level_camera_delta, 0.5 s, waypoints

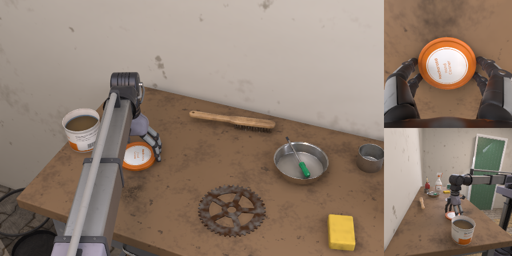R -209 1056 1148, 1 100 0, -100 1 6, 113, tips 18 -67 147, 18 62 147, -18 60 147, -18 -63 147. Camera 1072, -3 64 77, 100 4 0

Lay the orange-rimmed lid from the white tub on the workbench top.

R500490500500500500513t500492499i500511500m500513499r500490500
